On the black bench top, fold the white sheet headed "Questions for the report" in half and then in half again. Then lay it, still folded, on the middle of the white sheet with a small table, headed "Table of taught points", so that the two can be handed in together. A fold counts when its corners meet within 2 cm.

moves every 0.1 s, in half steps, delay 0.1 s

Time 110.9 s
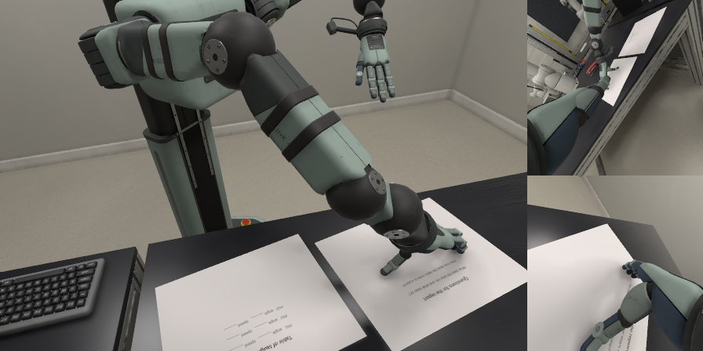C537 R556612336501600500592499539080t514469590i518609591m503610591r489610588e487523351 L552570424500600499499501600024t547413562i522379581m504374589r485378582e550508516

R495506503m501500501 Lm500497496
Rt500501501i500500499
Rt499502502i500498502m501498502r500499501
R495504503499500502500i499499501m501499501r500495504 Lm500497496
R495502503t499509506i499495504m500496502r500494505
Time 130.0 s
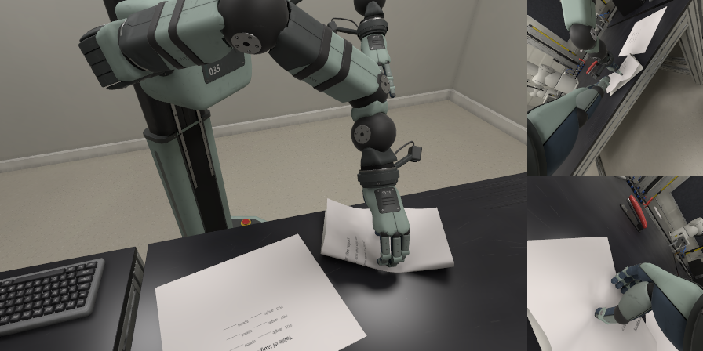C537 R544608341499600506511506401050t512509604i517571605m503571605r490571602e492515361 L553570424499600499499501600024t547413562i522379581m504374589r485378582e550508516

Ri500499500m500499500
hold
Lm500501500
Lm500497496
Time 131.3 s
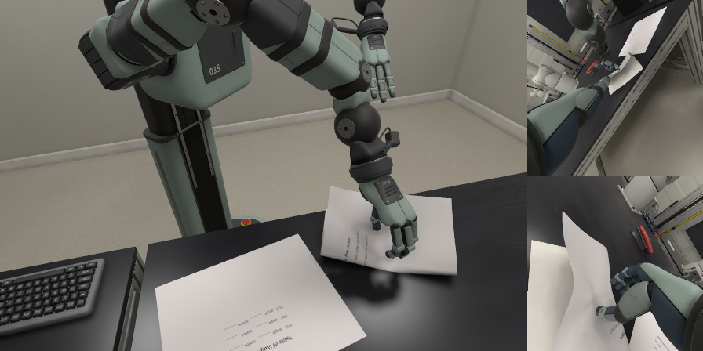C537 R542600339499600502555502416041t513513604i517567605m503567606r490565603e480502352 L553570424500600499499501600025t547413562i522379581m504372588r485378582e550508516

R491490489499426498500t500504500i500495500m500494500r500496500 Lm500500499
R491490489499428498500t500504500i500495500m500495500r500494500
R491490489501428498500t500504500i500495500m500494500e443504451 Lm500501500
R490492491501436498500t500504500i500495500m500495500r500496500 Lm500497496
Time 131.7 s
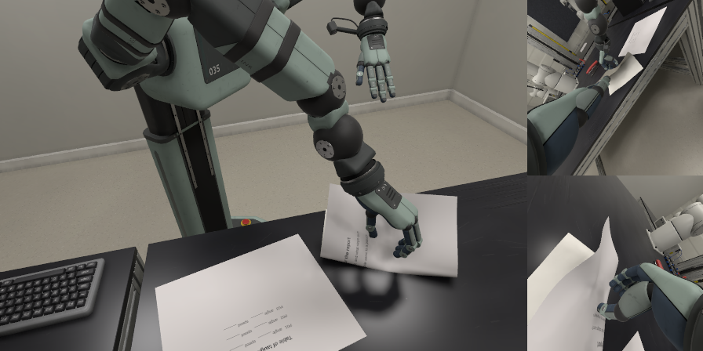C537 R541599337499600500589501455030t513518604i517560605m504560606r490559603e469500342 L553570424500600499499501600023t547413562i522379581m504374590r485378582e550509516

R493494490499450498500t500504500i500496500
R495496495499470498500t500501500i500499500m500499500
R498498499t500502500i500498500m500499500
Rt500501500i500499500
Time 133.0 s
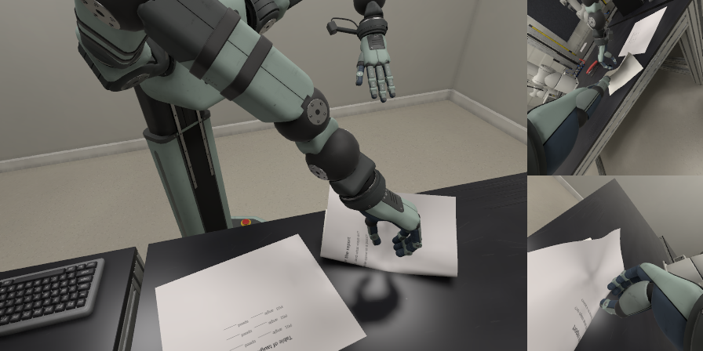C537 R540597335500600500598500481016t513525604i517554605m504554606r490554603e464501338 L553570424500600499499501600024t547413562i522379581m504374589r485378582e550509516

R499532498500504500500t500502500i500499500 Lm500497497
R498538501t500500501m500499500
R497538503t500501500i500498500
R499534504i500499500 Lm500500499
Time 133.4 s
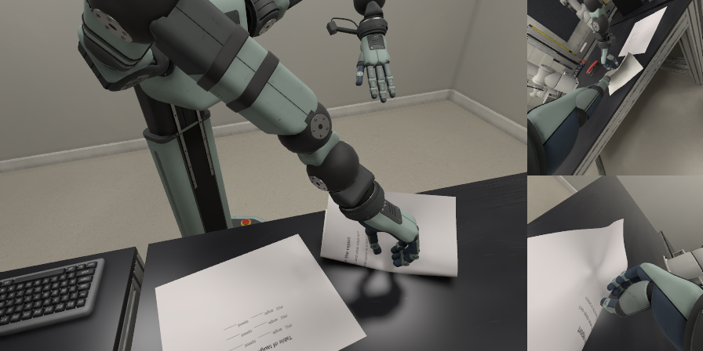C537 R540604334500600500598500479015t513526605i517553605m504553606r490553602e467506337 L553570424500600499499501600025t547413562i522379581m504372588r485378582e550509516

R499526504 Lm500500499
R499518502
R498502501 Lm500501500
R496482501i500501500 Lm500497496
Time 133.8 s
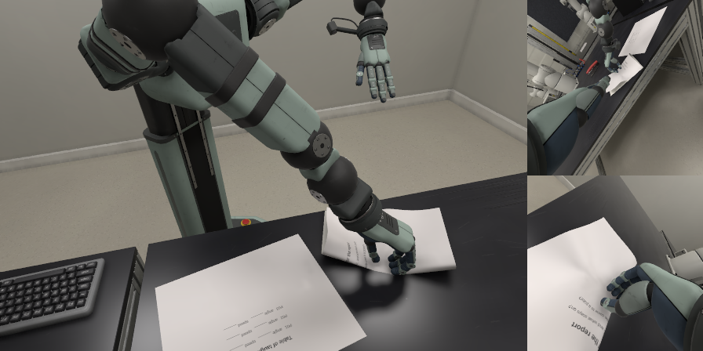C537 R541609335500600500598500479013t513526604i517552605m504552605r490553602e468508337 L552570424500600499499501600023t547413562i522379581m504374590r485378582e550509516

R497462497
R495448496
R483454501t500497500i500503500m500503500r500503500
R465470507
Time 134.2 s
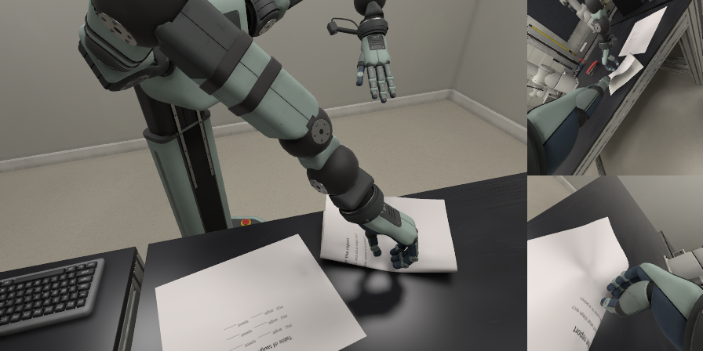C537 R540601334500600500598500479013t513526604i517553605m504552605r490554602e465502338 L553570424499600499499501600024t547413562i522379581m504374589r485378582e550509516

R450486509t500496500i500503500m500503500
R445492510t500495500i500504500m500504500r500504500
R447492512t500497500r500502500
R449494513t500495500i500505500m500505500r500505500e462490487 Lm500501500
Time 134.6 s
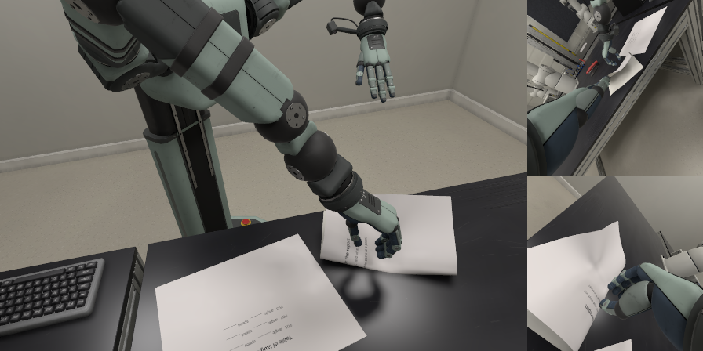C537 R530598336500600500598500479023t513521604i517557605m504557605r490558603e457497336 L553570424500600499499501600024t547413562i522379581m504374589r485378582e550509516

R460506510m500504500 Lm500497496
R478526504
R491538502
R498540501 Lm500497496
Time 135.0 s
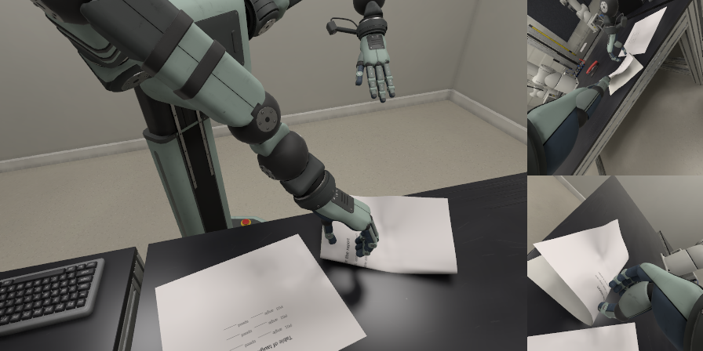C537 R524601338500600500598500479031t513518604i517561605m504561605r490562603e455500334 L552570424500600499499501600024t547413562i522379581m504374589r485378582e550509516

R499536504
R499532504 Lm500501500
R499522504 Lm500497497
hold
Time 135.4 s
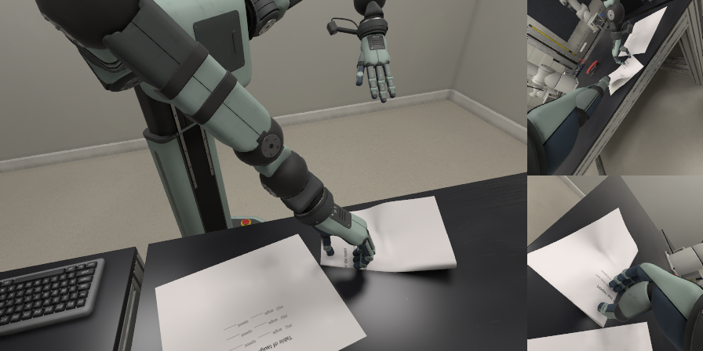C537 R524609338500600500598500479031t513517604i517561605m503561605r490562603e458504333 L553570424500600499499501600023t547413562i522379581m504375591r485378582e550509516

R498492501i500501500
R498472499 Lm500500499
R505456497 Lm500500499
R516452494
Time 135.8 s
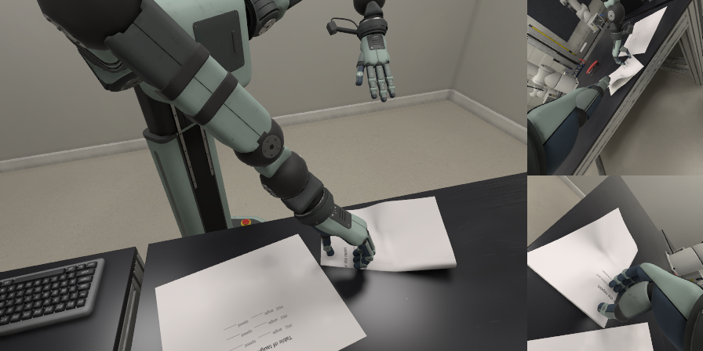C537 R524605338500600500598500479032t513517604i517561605m503561605r490562603e456501334 L553570424500600499499501600024t547413562i522379581m504373588r485378582e550509516

R543460489 Lm500501500
R574476481 Lm500497496
R598488477
R604492477
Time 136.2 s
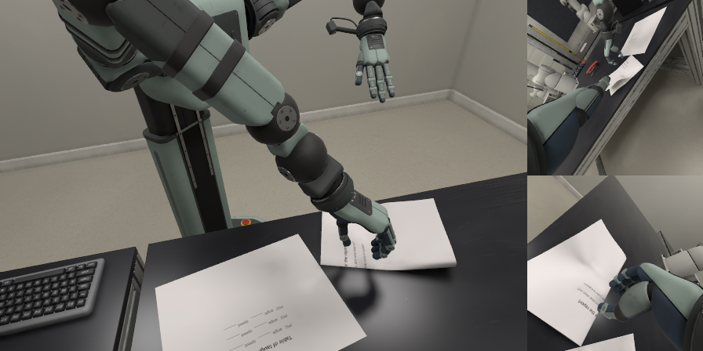C537 R535599335500600500598500479032t513517604i517561605m504561605r490562603e464500338 L552570424500600499499501600023t547413562i522379581m504375591r485378582e550509516

R597494479
R584500482
R558512487
R527530493
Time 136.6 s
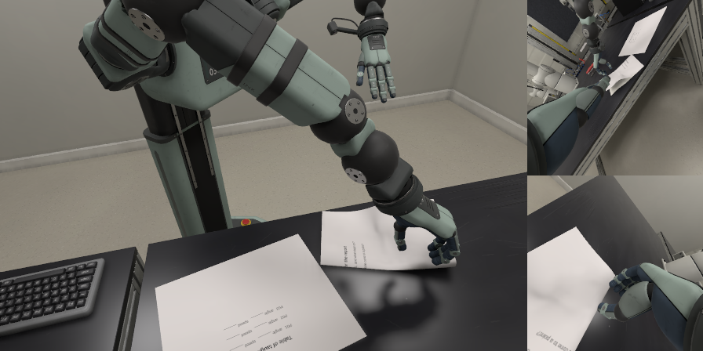C537 R555599331499600500598501479032t513517604i517561605m504561605r490562603e475508343 L553570424500600499499501600024t547413562i522379581m504374589r485378582e550509516

R504540499 Lm500501500
R496538501 Lm500497496
R497532503
R497528503
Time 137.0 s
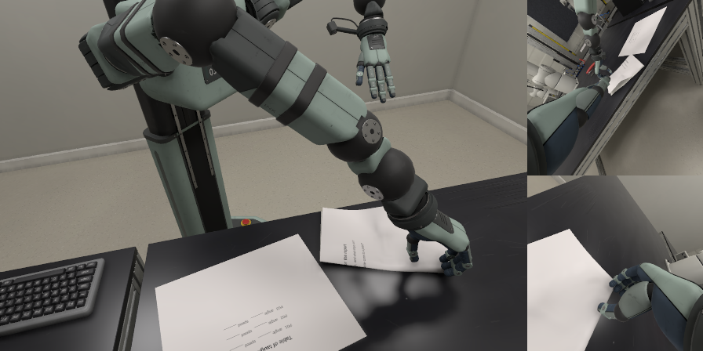C537 R557606331500600500598500479032t513517604i517561605m504561605r490562603e478514343 L553570424500600499499501600023t547413562i522379581m504375590r485378582e550509516

R497518503 Lm500497496
R498500501
R496484499 Lm500501500
R497462497e489482495 Lm500497497
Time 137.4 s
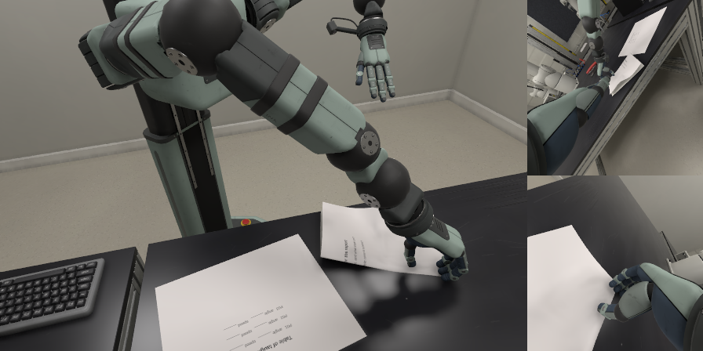C537 R557608331500600500598500479032t512517604i517561605m504561605r490562603e478514343 L553570424500600499499501600024t547413562i522379581m504374589r485378582e550509516

R492448498
R480448505
R464460511 Lm500500499
R446476516 Lm500500499
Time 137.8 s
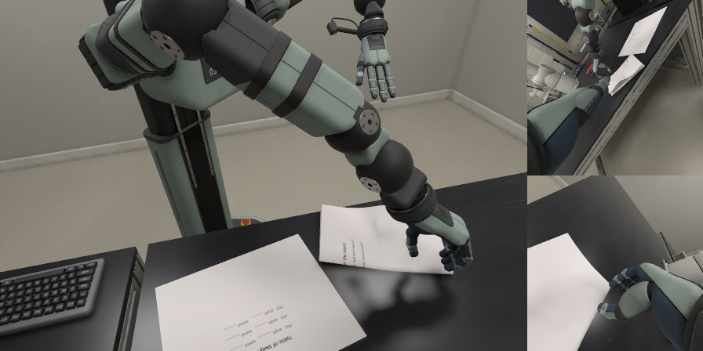C537 R555599331500600500598500479032t513517604i517561605m504561605r490562603e473506342 L553570424500600499499501600025t547413562i522379581m504372587r485378582e550509516

R436490520
R434500521 Lm500501500
R450502517 Lm500497496
R473500509
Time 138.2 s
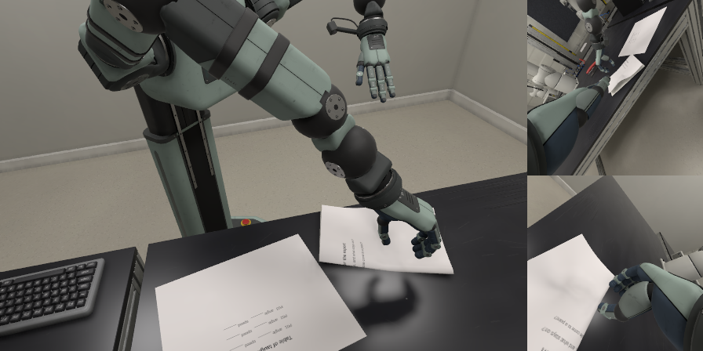C537 R542598335500600500598500479032t513517604i517561605m504561605r490562603e466501339 L553570424500600499499501600023t547413562i522379581m504376591r485378582e550509516

hold
hold
R499500502
R500498506500490500500t500499500i500501500m500501500r500501500
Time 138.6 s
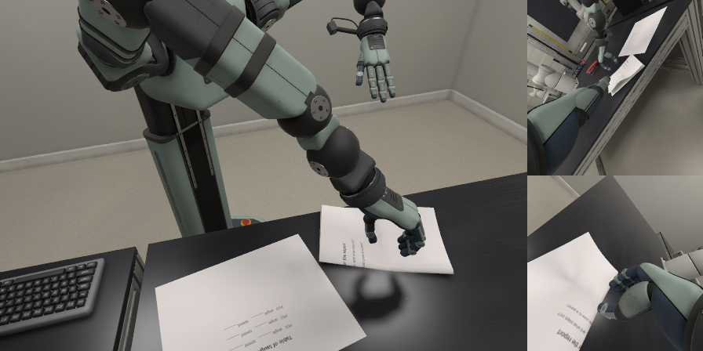C537 R541598336500600500598500479032t513517604i517561605m504561605r490562603e465500339 L553570424500600499499501600024t547413562i522379581m504374589r485378582e550509516

R501496517500472500500
R505494528500452500500t500498500i500503500m500503500r500503500
R508492540500436500500t500498500m500502500 Lm500501500
R510492544500426500500t500497500i500503500m500503500r500503500 Lm500497496
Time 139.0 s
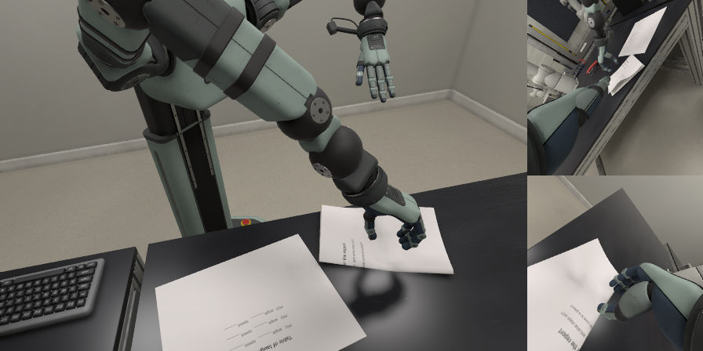C537 R542597340500600500600500503035t512516604i517563605m503563605r490564603e465501339 L552570424500600499499501600024t547413562i522379581m504374589r485378582e550509516

R512492547500422500500t500497500
R510494546501422498500t500497500i500503500m500503500r500503500
R508494546501426498500 Lm500497496
R506506537500442500500t500498500
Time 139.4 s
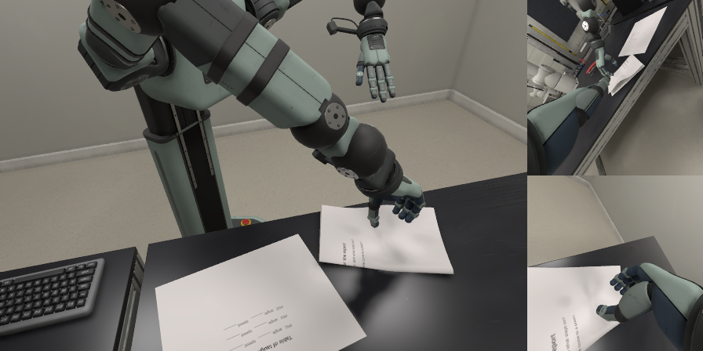C537 R544596350500600500583500556041t512513604i517566605m503566605r490567603e471504341 L553570424500600499499501600024t547413562i522379581m504374589r485378582e550509516

R504528522500466500500 Lm500501500
R500542508502484501500 Lm500497497
R498544501
R496536499
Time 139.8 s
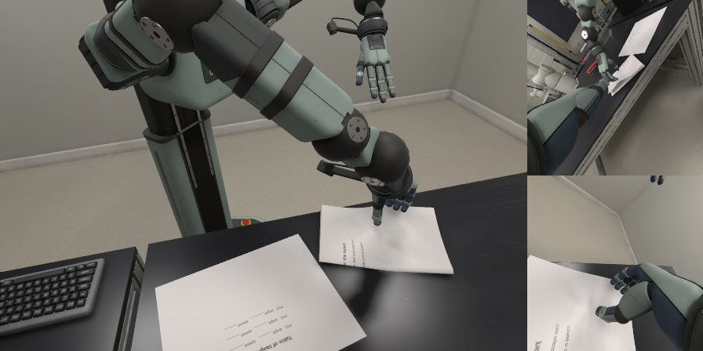C537 R545602354500600500568500574043t512511604i517567605m503567605r490568603e475511342 L553570424500600499499501600024t547413562i522379581m504374589r485378582e550509516

R496532501 Lm500500499
R498524501 Lm500500499
R498518501
R498510499 Lm500501500
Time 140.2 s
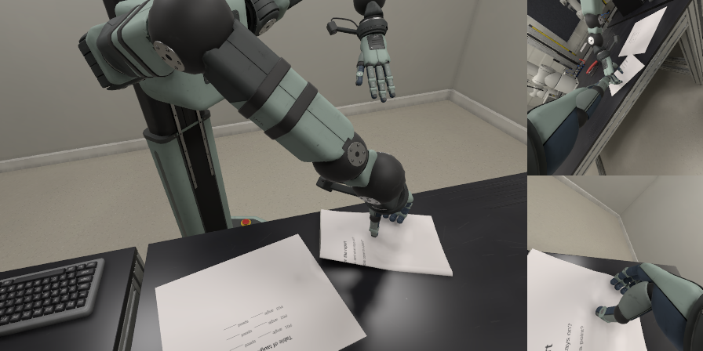C537 R545608354500600500568500573043t512511604i517567605m503567605r490568603e477515342 L553570424500600499499501600024t547413562i522379581m504374590r485378582e550509516

R498504499 Lm500497496
hold
hold
hold
R498504499498504499500
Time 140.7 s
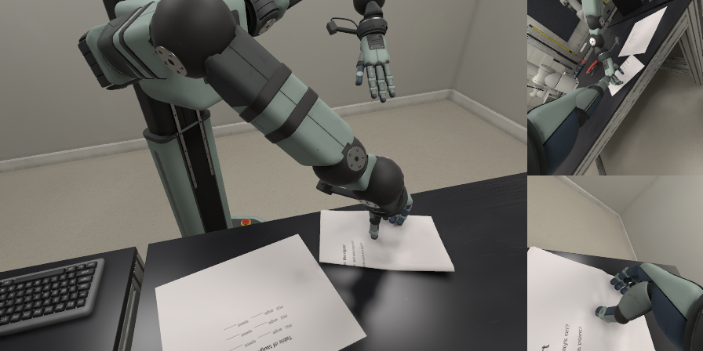C537 R545609354500600500568500573043t512511604i517567605m504567605r490568603e477515342 L553570424500600499499501600024t547413562i522379581m504374589r485378582e550509516

R500502500498508499500
R504502501499516502500t500501500m499501500
R508502500499526502500 Lm500501500
R512502501500532500500 Lm500497496
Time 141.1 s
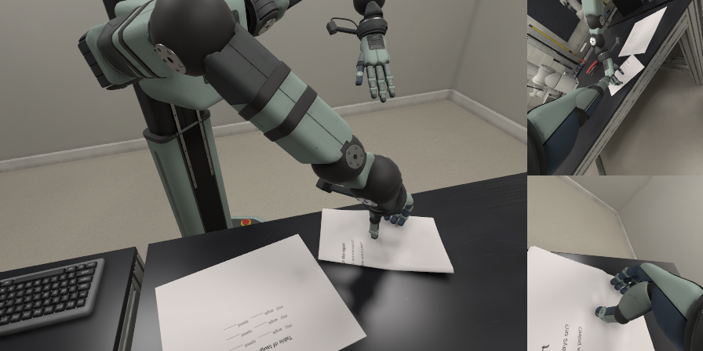C537 R546609354500600500573500568043t512511604i517567605m503567605r490568603e477514342 L553570424500600499499501600024t547413562i522379581m504374589r485378582e550509516

R512502501500536500500m500502501
R512502501500536500500t501501501
R512502503500536500500i501500501 Lm500497496
R512502503499536502500
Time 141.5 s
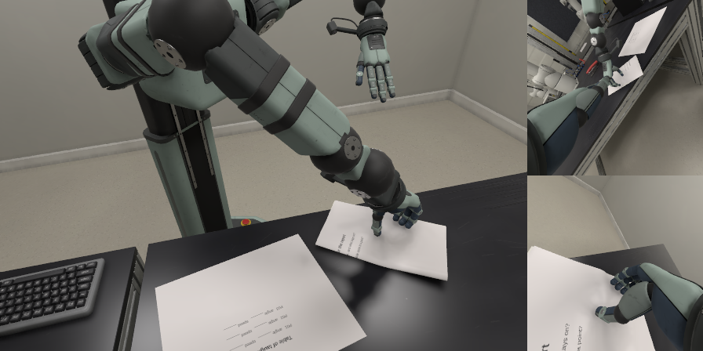C537 R549609354500600500588500548044t512511605i517567605m503567605r490568603e477512342 L553570424500600499499501600024t547413562i522379581m504374589r485378582e550509516

R513502504500536500500 Lm500501500
R513504504500536500500t501501500 Lm500497497
R512502501500536500500i499501499
R512502503500536500500t501501499
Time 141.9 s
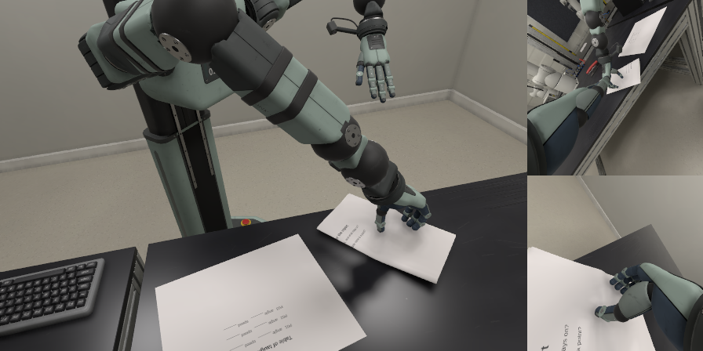C537 R553609355500600500597500524043t513511605i518567606m503567605r490568603e478511344 L552570424500600499499501600024t547413562i522379581m504374589r485378582e550509516

R512502503500536500500 Lm500500499
R512502503500536500500 Lm500500499
R514502502499536502500t500501500
R514502502499536502500t499500500 Lm500501500
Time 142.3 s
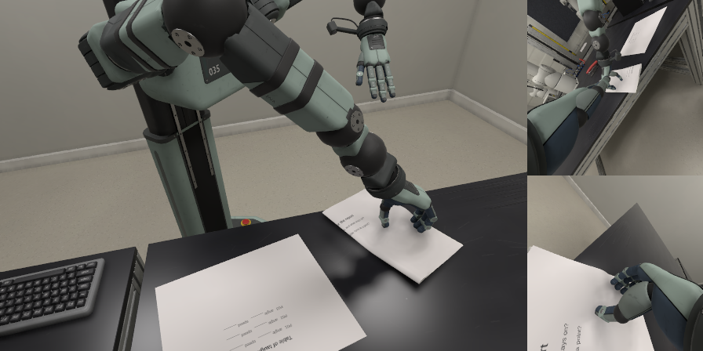C537 R556609356500600500600500499043t513512604i517568605m503567605r490568603e481511348 L553570424500600499499501600024t547413562i522379581m504374590r485378582e550509516

R512502501500536500500 Lm500497496
R512502501500536500500m500503501
R512502503500534500500
R510502503500530500500
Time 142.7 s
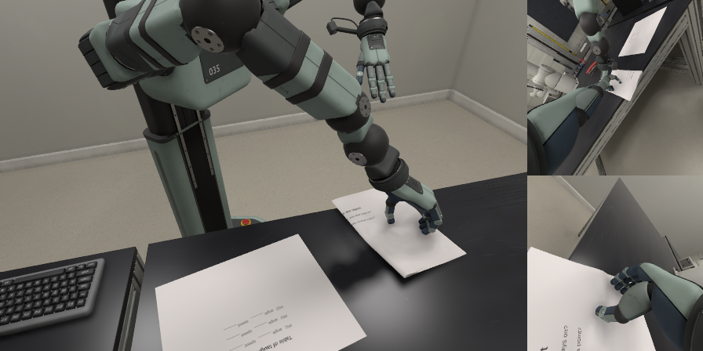C537 R559609356500600500597500474043t513512604i517568605m503567605r490568603e485512352 L553570424500600499499501600024t547413562i522379581m504374590r485378582e550509516

R506502502500522500500
R502504501500514500500
hold
hold
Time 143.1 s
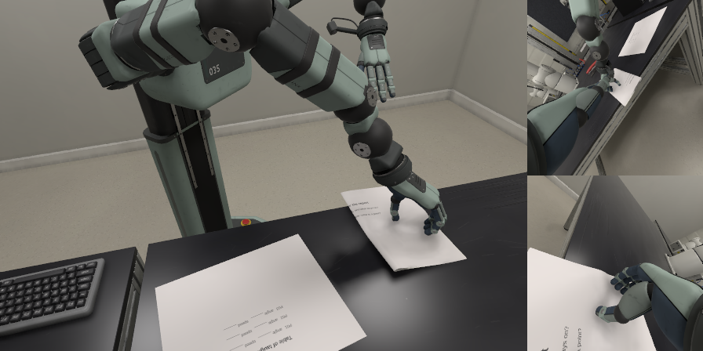C537 R561609356500600500592500461043t512512604i517568605m503567605r490568603e487512355 L553570424500600499499501600024t547413562i522379581m504374589r485378582e550509516

Rm499503501 Lm500501500
Rt501499500 Lm500497496
Rm499504501
Rm500504501
R496498499 Lm500497496
R496488499
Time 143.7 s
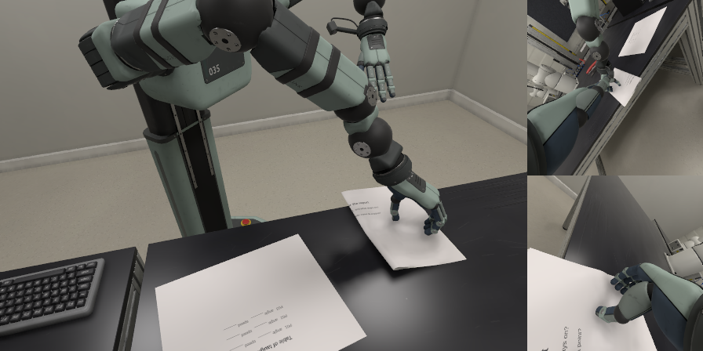C537 R560609356500600499592500461044t513511604i517568605m503568605r490568603e487512355 L553570424500600499499501600024t547413562i522379581m504374589r485378582e550509516

R496474499 Lm500501500
R494462498m500499499 Lm500497497
R476462495498492501500t500498500i500502500m500500499r500503500
R451474488495482505500
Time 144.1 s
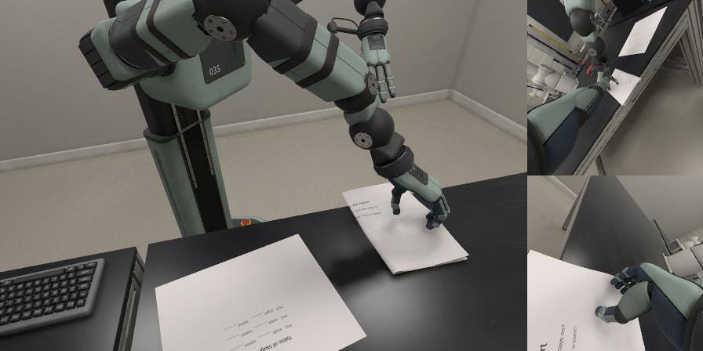C537 R559603356499600499593500463046t513511604i517568605m503570605r490568603e485507354 L553570424500600499499501600024t547413562i522379581m504373588r485378582e550509516

R428484482493472504500t500496500i500503500m500502500r500504500 Lm500500499
R413492478491466504500t500496500i500504500m500503500r500504500 Lm500500499
R405496476489464503500i500503500m500502500r500502500
R401496476488462505500t500495500i500505500m500505500r500504500 Lm500501500
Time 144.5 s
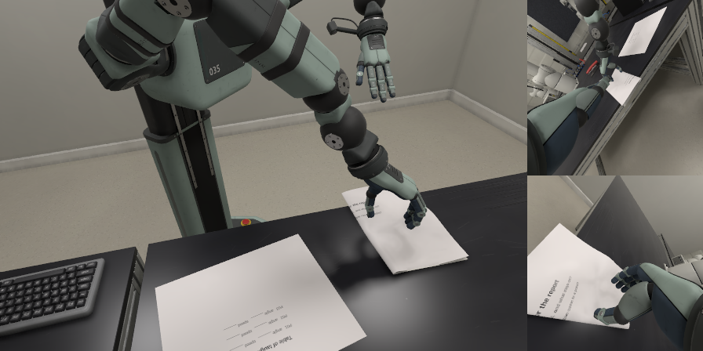C537 R542601351498600492599501485053t513507604i517572605m503572605r490573603e473499346 L553570424500600499499501600024t547413562i522379581m504374590r485378582e550509516

R402496479489462503500t500498500i500502500m500502500r500502500 Lm500497496
R405496478487464503500t500495500i500504500m500504500r500505500e423486456
R414498480489468501500t500498500i500501500m500501500r500502500e430494462
R433500486492476500500t500495500i500504500m500504500r500504500e445496474
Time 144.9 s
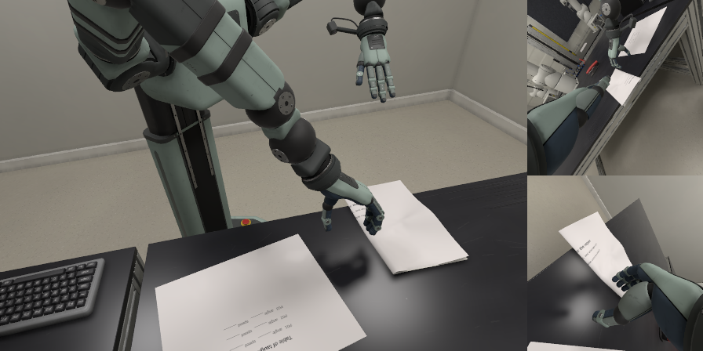C537 R523600346500598482599502510061t513502604i517576605m503576605r490577603e458495338 L553570424500600499499501600024t547413562i522379581m504374589r485378582e550509516

R459500491496484501500t500496500i500504500m500505500r500504499e467498485
hold
Rr500502500
Lm500501500
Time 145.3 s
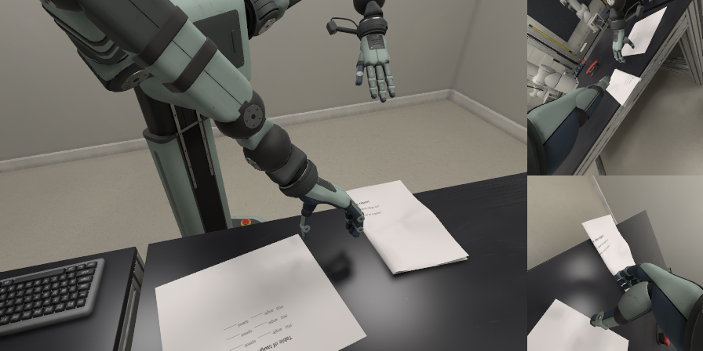C537 R518600345501598480598503517069t513498604i517580605m503581605r490581602e453495336 L553570424500600499499501600024t547413562i522379581m504374589r485378582e550508516

R498498501 Lm500497496
Rt504502501i500503500
Rt527518500i501510498m500507500r500503499
Rt546541489i503526489m500522498r499512498 Lm500497496
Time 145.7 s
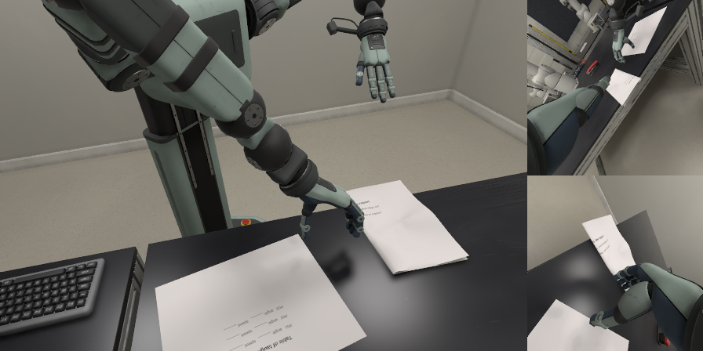C537 R518600345500598481598503517068t521502606i518584605m503582605r490582602e453495336 L552570424500600499499501600024t547413562i522379581m504374589r485378582e550508516

Rt543561473i504534479m501534492r498523493
Rt515568461i504526482m501537483r497530486 Lm500501500
Rt489554466m501525483r497524486 Lm500497497
Rt485529481i501507493r498514490
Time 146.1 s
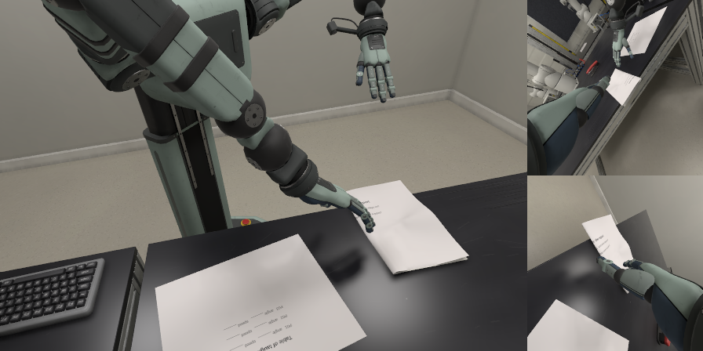C537 R518600345500598481598503517032t560575569i522617585m504624591r487613590e453495336 L553570424500600499499501600023t547413562i522379581m504375591r485378582e550508516

Rt487512493m500505494r499508493
Rt493504499r499505495 Lm500500499
R498502499498500499500 L494508498498498499500m500500499
R501508498494498498500 L485522494494494498500
